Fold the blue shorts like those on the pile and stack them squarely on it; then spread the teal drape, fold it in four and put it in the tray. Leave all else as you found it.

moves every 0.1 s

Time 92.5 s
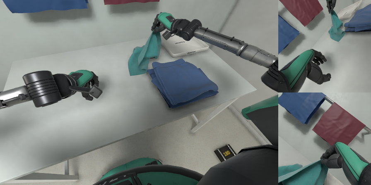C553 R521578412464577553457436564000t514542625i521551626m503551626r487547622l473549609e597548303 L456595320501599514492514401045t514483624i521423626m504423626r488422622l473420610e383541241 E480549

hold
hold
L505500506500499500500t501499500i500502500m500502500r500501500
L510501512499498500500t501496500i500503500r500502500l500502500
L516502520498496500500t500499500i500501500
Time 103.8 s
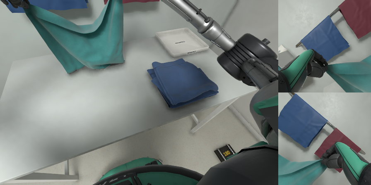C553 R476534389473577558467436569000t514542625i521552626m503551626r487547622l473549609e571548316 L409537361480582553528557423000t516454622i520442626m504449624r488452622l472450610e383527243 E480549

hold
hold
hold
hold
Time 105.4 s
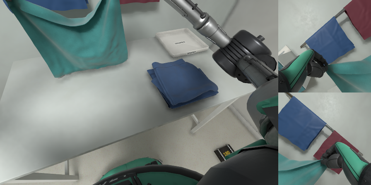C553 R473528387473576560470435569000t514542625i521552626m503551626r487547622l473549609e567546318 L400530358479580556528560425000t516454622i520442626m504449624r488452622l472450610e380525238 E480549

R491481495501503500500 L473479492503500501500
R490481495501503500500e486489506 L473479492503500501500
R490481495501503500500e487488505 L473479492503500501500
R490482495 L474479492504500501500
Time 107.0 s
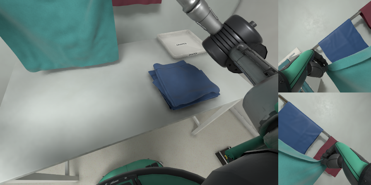C552 R470515384479574564477433570000t514542625i521552626m503551626r487547622l473549609e559539319 L384515356479574564523567430000t516454622i520442626m504449624r488452622l472450610e377523230 E482548

E578448
E594438
E587442
E560460
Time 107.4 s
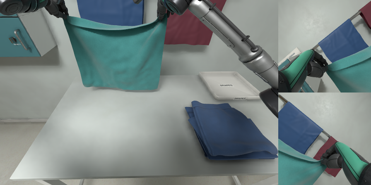C541 R519519383499574567499433574000t514542625i521552626m503551626r487547622l473549609e583543293 L428519382500574567501567426000t516454622i520442626m504449624r488452622l472450610e383527264 E499536

hold
hold
hold
hold
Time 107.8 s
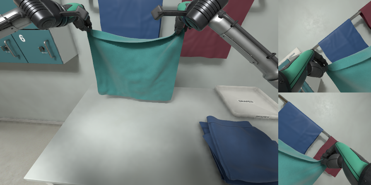C537 R536520379507574567508433574000t514542625i521552626m503551626r487547622l473549609e590545283 L445521388507574567492567426000t516454622i520442626m504449624r488452622l472450610e388529276 E506532

hold
hold
hold
hold
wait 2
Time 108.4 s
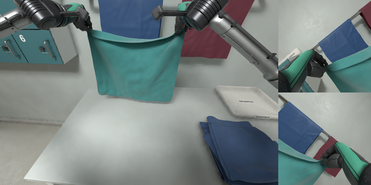C537 R536520379507574567508433574000t514542625i521552626m503551626r487547622l473549609e590545283 L445521388507574567492567426000t516454622i520442626m504449624r488452622l472450610e388529276 E506531

R501500505 L500499505
R502500511 L500499511
R503501518 L500501518499499500500
R503501522 L500502523e511496511
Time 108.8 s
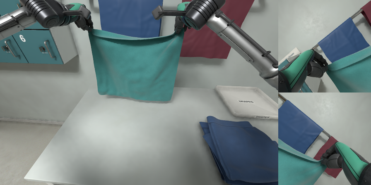C537 R537521383507574567508433574000t514542625i521552626m503551626r487547622l473549609e588544284 L445521392507574567493567426000t516454622i520442626m504449624r488452622l472450610e390529279 E506531

R503502526 L501502526
R504502527500499500500 L500501527
R504504527 L501503527
R504505526 L501505527
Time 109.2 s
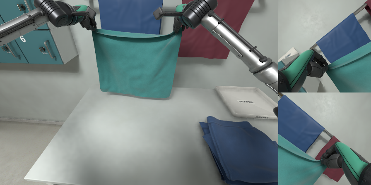C537 R538522395506575566507433574000t514542625i521552626m503551626r487547622l473549609e584543286 L446522404506575566493566425000t516454622i520442626m504449624r488452622l472450610e396528285 E506531

R503509527 L503509527
R503514527 L503513527
R503519523e491500504 L503518523
R502522517 L501521517
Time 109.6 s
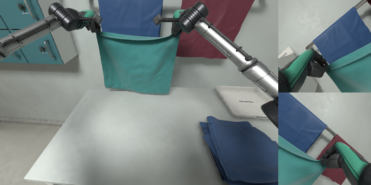C537 R539528405506574566507433574000t514542625i521552626m503551626r487547622l473549609e578542288 L447528414506575566493566425000t515454622i520442626m504449624r488452622l472450610e404529290 E506531

R501523506 L500523506e501508501
R499523495 L499522495e492508495
R498524485 L498523485e484510489
R498525480 L498525481
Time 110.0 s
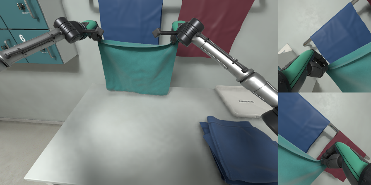C537 R539537404506574567507433574000t514542625i521552626m503551626r487547622l473549609e580547287 L446536413506575566493567426000t515454622i520442626m504449624r488452622l472450610e402533289 E506531

R498523480 L498524480
R499523481 L498523481
R498523481 L497522480
R498522480 L498521480
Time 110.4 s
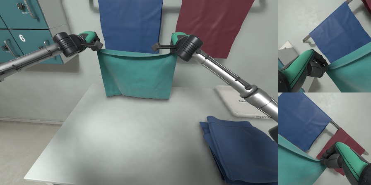C537 R538547395506574567507433574000t514542625i521552626m503551626r487547622l473549609e586554283 L445547404506574567493567426000t516454622i520442626m504449624r488452622l472450610e395538284 E506531

R498520479 L498520479
R498519478 L498521479
R498520478 L497520478
R498520478e512510488 L497520478
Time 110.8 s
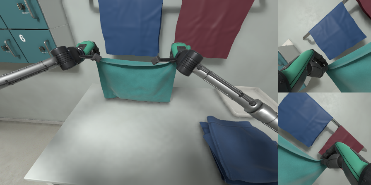C537 R538555387506574567507433574000t514542625i521552626m503551626r487547622l473549609e591561278 L445555396506574567493567426000t516454622i520442626m504449624r488452622l472450610e390542278 E506531

R497520478 L498519477
R497519477 L498519477
R498520477 L498519478
R498519478 L497520478
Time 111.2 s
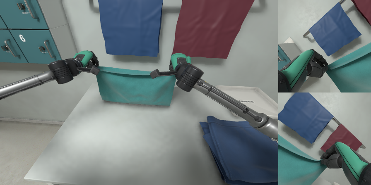C537 R537562379506574567507433574000t514542625i521552626m503551626r487547622l473549609e595565273 L444562388506574567493567426000t516454622i520442626m504449624r488452622l472450610e385544272 E506531

R498520478 L498520478e490500485
R497519478 L497520478
R498519478499500500500 L498519478499500500500
R498520479e508506489 L498520478
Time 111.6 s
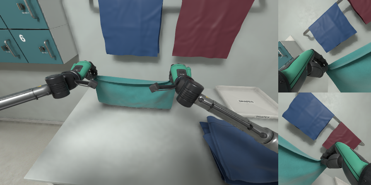C537 R536571369506574566507433574000t514542625i521552626m503551626r487547622l473549609e598569268 L443571378507575566493567426000t516454622i520442626m504449624r488452622l472450610e381545266 E506531

R498520479 L498519479
R497520479499500500500 L497520479499500500500
R498520478 L498520478
R498520478499500500500 L498520478499500500500
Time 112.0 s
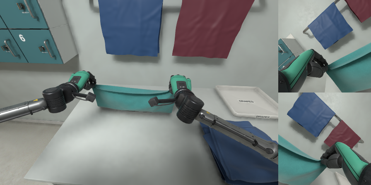C537 R535579360506575566507434575000t514542625i521552626m503551626r487547622l473549609e601572262 L442579369507575566493566425000t516454622i520442626m504449624r488452622l472450610e378545260 E506531

R498519478499500500500 L498520478499500501500
R498519478 L497519479
R498520478499500500500 L497520478499500500500
R497520478e504504489 L498520478499500500500
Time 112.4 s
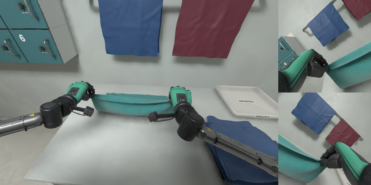C537 R534587351506576565507435575000t514542625i521552626m503551626r487547622l473549609e603576257 L441587361506576565493565424000t516454622i520442626m504449624r488452622l472450610e376545255 E506531

R497519479499500500500 L498520478499500500500
R498519479 L498519479499500500500
R498520478498500500500 L497520478
R498520478 L498520478499500500500
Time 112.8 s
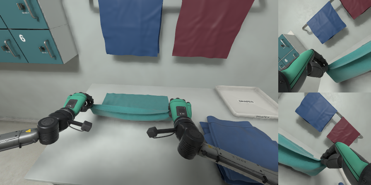C537 R533594344506576564507435576000t514542625i521552626m503551626r487547622l473549609e604578252 L440594353506576564493564424000t516454622i520442626m504449624r488452622l472450610e375545251 E506531

R497519478 L498520478
R498520478499500500500 L498520479498500500500
R498520478 L497519479
R498520479499501500500 L497519478
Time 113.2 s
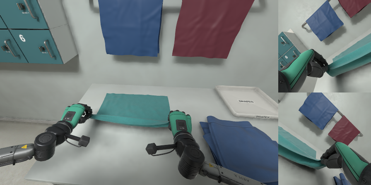C537 R532603334506577563507437577000t514542625i521552626m503551626r487547622l473549609e605580247 L439603343506578563493563423000t516454622i520442626m504449624r488452622l472450610e374544248 E506531

R498519479499501500500e502503491 L498520478499500501500
R497519478498500500500 L498520478
R498519478 L498519478498500500500
R497519477 L497519478
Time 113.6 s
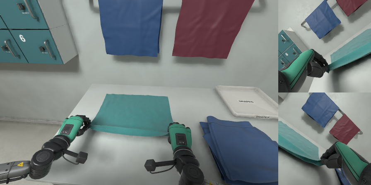C537 R532611325506578562507438578000t514542625i521552626m503551626r487547622l473549609e606582243 L439611334506579561492562422000t516454622i520442626m504449624r488452622l472450610e373544246 E506531

R498518477498500500500 L497518477498500500500
R498517477 L497518476
R498517476497500500500 L498517476498500501500
R497517476497500501500 L498516477497500501500
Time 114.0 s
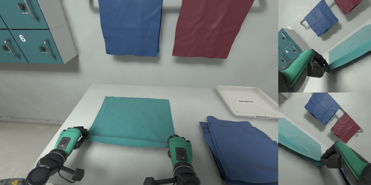C537 R531618316506580560507440580000t514542625i521552626m503551626r487547622l473549609e606584238 L438618325506580560492560420000t516454622i520442626m504449624r488452622l472450610e373544244 E506531

R498514478497500501500 L498514478497500500500
R498513480e501502494 L498513480498500500500
R498510484498500500500e500501496 L498510484498500500500
R499507489 L498508488
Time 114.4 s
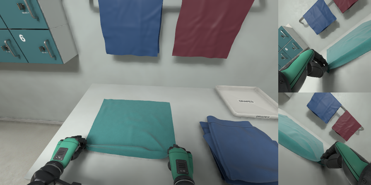C537 R530623309505582558508442581000t514542625i521552626m503551626r487547622l473549609e606584235 L437623318506582557492558419000t516454622i520442626m504449624r488452622l472450610e373544242 E506531

R499503494 L499503494
R500502497
hold
hold
hold
